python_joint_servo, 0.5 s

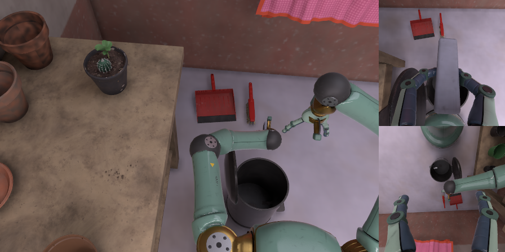R joints 140 19 -77 85 126 -115 -12, 356 -21 1029, 0 0 -100, 0 100 0, 83, tips 0 -50 96, 0 49 97. L joints 101 16 -112 86 -131 57 -5, 555 5 664, 60 -5 -80, -8 -100 0, 18, tips 0 21 95, 0 -8 94. Torso joints 159. Camera -52 211 1716, 50 6 -86, 11 -99 -1
right.servo_j([2.437, 0.335, -1.343, 1.485, 2.191, -2.005, -0.208])
right.gripper.move(0.083)
right.move_thumb(0.000, -0.050, 0.096)
right.move_index(0.000, 0.049, 0.097)
left.servo_j([1.763, 0.285, -1.960, 1.494, -2.291, 0.994, -0.084])
left.gripper.move(0.018)
left.move_thumb(0.000, 0.021, 0.095)
left.move_index(0.000, -0.008, 0.094)
torso.move(0.159)

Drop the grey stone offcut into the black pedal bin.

right.servo_j([2.445, 0.331, -1.340, 1.475, 2.194, -2.013, -0.210])
left.servo_j([1.528, 0.161, -2.057, 1.381, -2.521, 0.953, 0.124])
left.gripper.move(0.003)
left.move_thumb(0.000, -0.013, 0.074)
left.move_index(0.000, 0.029, 0.049)
torso.move(0.156)
